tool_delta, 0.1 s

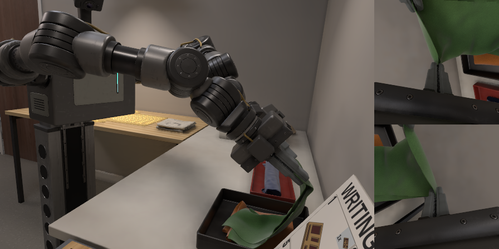R 218 183 431, 78 60 -17, 56 -79 -23, 3. L 248 187 551, 63 60 -50, -29 77 57, 2. Base. Camera 1161, 1 22 98, 100 -5 0

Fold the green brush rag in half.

R490508493500500500497 L511494500500500500498 B500500500
